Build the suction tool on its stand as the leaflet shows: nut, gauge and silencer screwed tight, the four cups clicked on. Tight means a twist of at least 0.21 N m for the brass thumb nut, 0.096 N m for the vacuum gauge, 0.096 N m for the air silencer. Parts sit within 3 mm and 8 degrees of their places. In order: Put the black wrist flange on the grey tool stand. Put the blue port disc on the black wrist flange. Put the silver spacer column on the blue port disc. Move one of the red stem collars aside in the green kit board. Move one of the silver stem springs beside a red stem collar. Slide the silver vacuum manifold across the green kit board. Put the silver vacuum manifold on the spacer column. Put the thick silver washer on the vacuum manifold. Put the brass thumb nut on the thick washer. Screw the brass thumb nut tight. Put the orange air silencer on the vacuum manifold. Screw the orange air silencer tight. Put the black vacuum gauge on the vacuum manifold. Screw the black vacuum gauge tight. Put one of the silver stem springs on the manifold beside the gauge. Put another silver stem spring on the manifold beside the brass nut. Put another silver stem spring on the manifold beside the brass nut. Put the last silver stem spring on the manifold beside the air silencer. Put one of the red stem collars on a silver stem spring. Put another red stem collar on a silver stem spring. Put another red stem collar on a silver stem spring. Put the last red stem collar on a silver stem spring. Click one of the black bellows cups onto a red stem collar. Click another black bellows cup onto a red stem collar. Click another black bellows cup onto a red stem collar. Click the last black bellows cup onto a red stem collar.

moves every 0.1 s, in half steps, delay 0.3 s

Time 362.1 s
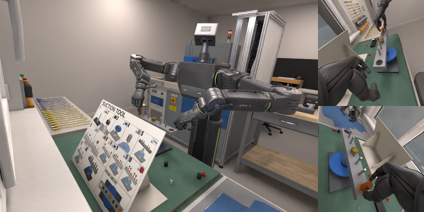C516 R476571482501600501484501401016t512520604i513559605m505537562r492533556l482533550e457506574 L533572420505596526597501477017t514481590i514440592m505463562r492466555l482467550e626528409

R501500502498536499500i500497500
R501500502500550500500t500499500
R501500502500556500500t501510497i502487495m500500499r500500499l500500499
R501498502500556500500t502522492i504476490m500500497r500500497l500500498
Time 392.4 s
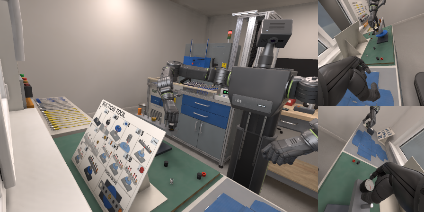C516 R520572434501600500533500406025t513513605i512565606m506536563r492534555l482533550e523511527 L600572368505596526598501478017t514481590i514440592m505463562r492466555l482467550e693528358

R502500501500538500500t500501499i500497499
R501498502502576501500t500507498i501492498m500500499r500500499l500500499
R503498503502606501500t501511497i502487497m500500497r500500497l500500498e506484516
R504498501500618500500t502515497i502484496
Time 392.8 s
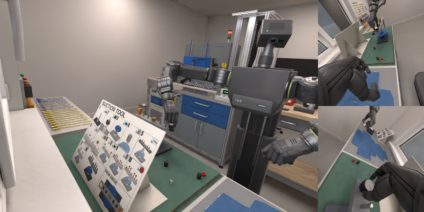C516 R520572434501600500532500405017t513518605i512560606m506536563r492534555l482533550e523512526 L600572368505596526598501478017t514481590i514440592m505463562r492466555l482467550e693528358

R504498499498624501500m500500497l501500498
R502496499495628503500t504513497m500500497r500500498l501501498
R502496499497630503500r500500498e487494434
R502496499497630503500m500500497r500500498l500500498e488478409
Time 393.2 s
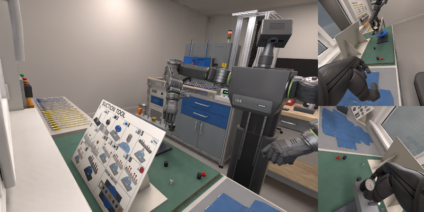C516 R520572434501600502484503401015t511520604i513559605m506536560r492534553l482533548e524509529 L600572368505596526598501478017t514481590i514440592m505463562r492466555l482467550e693528358

R502498499499630502500r500500498l500500498e496446381
R502498499499628502500e509420363
R502496499501598504500m500500498r500500498l500500498e515426384
hold
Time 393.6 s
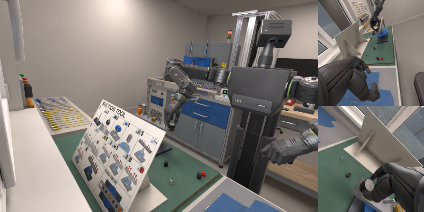C516 R520572434502600500423502436015t512520604i512559605m506536557r492534551l483534546e523508521 L600572369505596526597501478017t514481590i514440592m505463562r492466555l482467550e693528358

hold
R500496500502508501500t505514497m500501498r499501499l500501499
hold
hold
